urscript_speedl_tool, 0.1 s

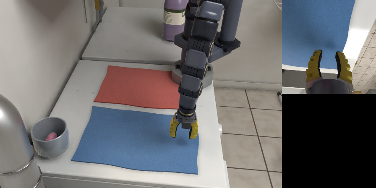R 123 614 612, -1 100 9, 99 2 -11, 37. Camera 671, 0 61 79, 100 0 0

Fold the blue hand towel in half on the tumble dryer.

speedl(in_tool([0.090, 0.131, 0.021, 0.05, -0.34, 0.06]), a=5)
rq_move(154)
